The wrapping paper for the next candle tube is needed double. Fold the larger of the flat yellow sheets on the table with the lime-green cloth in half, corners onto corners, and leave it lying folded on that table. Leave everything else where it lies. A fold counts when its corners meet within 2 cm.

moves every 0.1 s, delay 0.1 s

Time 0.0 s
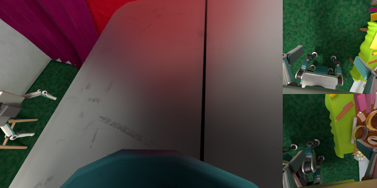C569 R479643344500600500525500597144e541551395 L391602269500600500525500597144e397548185 E425569

hold
E510492
E535474
E567450
E591433
E595429
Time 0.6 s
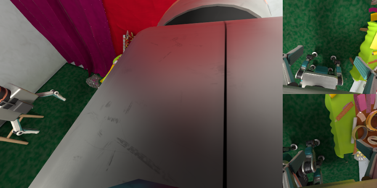C563 R493647343500600500537500593144e560555386 L396606279500600500537500593144e392552195 E435561

E579441
hold
hold
hold
hold
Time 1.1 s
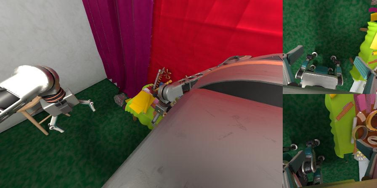C547 R537649331500600500569500572144e615557345 L423608307500600500569500573144e388554231 E454547

hold
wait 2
R498503507500503500460
R496506516500507500460
R493511527500512500460
R492514534500516500500
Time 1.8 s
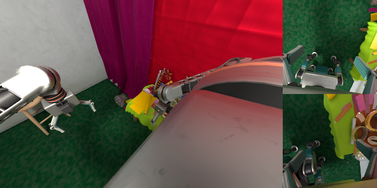C547 R537650334500600500573500568137e616558344 L424608308500600500569500572144e388554232 E454547

R490516540500519500460
R489517543500521500460
R489518545501521500460
R489519546501521500474
R488519546501521500500
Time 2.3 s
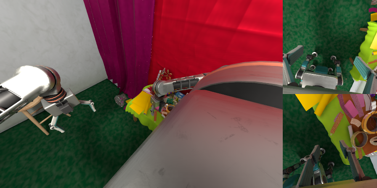C547 R532657351501600499590500544057e613568343 L424608308500600500569500572144e388554232 E454547

R488519546501522500500
R489519546501522500500
R489518546501522501500
R489518546501521501500
R488518546501521500500
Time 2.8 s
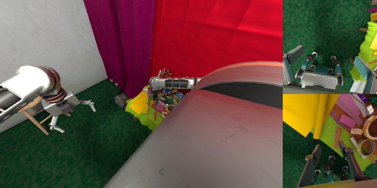C547 R527666372500600499599500513055e605580343 L424608308500600500569500572144e388554232 E454547

R488519546501521500500
R489519545501521500500
R490517541502520500500
R491515537502517500500
R493511529502513500500
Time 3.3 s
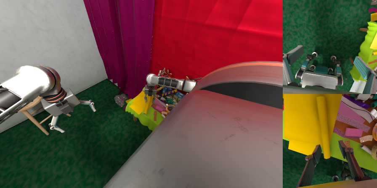C547 R522674391500600499598500482055e592590345 L424608308500600500569500572144e388554232 E454547

R495508521501510500500
R497504512
hold
hold
hold
